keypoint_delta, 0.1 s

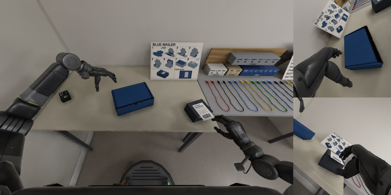R 375 520 250, -24 67 70, -22 -74 63, 36, tips 15 21 124, 24 73 126, 6 73 125, -10 40 66, -22 39 60. L -243 428 459, 0 100 1, -75 1 -67, 96, tips 15 12 123, 21 -106 124, 4 -106 125, -13 -107 122, -28 -104 102. Base. Head 0 49. Camera 1410, 0 76 64, 100 0 0

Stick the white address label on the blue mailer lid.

R497503510500503497498496503t500500500i500500500m500500500r500500500l500500500 L500500500500500500500500500t500500500i500500500m500500500l500500500 B500500500 E500500
